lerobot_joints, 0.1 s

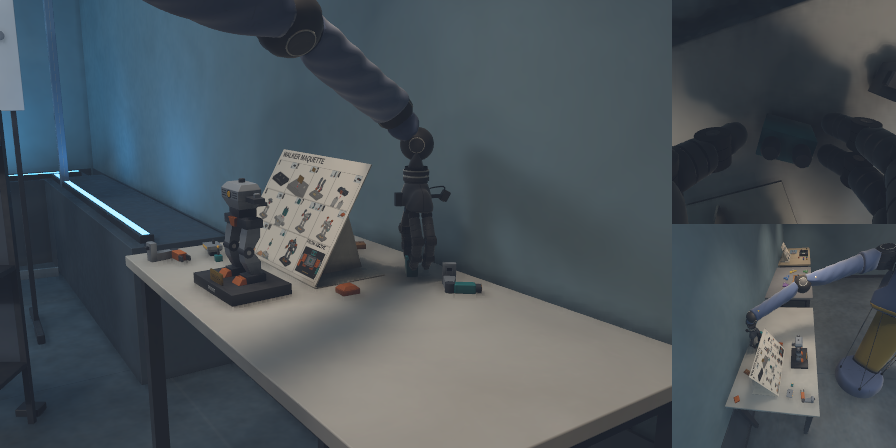R joints 79 36 -130 23 -58 36 -109, 906 -748 44, 0 0 -100, -93 -37 0, 62, tips 0 -43 176, 15 41 178, -15 41 178. Torso joints 856. Base. Camera -554 -810 437, 96 16 -21, 17 -99 0
{"j1.pos": 79.3, "j2.pos": 35.5, "j3.pos": -129.9, "j4.pos": 23.5, "j5.pos": -57.8, "j6.pos": 36.2, "j7.pos": -109.3, "grip.pos": 41, "thumb_x.pos": 0.0, "thumb_y.pos": -43.1, "thumb_z.pos": 176.3, "index_x.pos": 15.2, "index_y.pos": 41.5, "index_z.pos": 178.3, "middle_x.pos": -15.2, "middle_y.pos": 41.5, "middle_z.pos": 178.2, "t1.pos": 856.4, "forward.pos": 0.0, "left.pos": 0.0, "turn_left.pos": 0.0}

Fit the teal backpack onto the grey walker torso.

{"j1.pos": 79.0, "j2.pos": 35.5, "j3.pos": -129.6, "j4.pos": 23.6, "j5.pos": -57.6, "j6.pos": 35.8, "j7.pos": -109.2, "grip.pos": 41, "thumb_x.pos": 0.0, "thumb_y.pos": -43.3, "thumb_z.pos": 176.3, "index_x.pos": 15.2, "index_y.pos": 41.7, "index_z.pos": 178.4, "middle_x.pos": -15.2, "middle_y.pos": 41.8, "middle_z.pos": 178.3, "t1.pos": 856.5, "forward.pos": 0.0, "left.pos": 0.0, "turn_left.pos": 0.0}
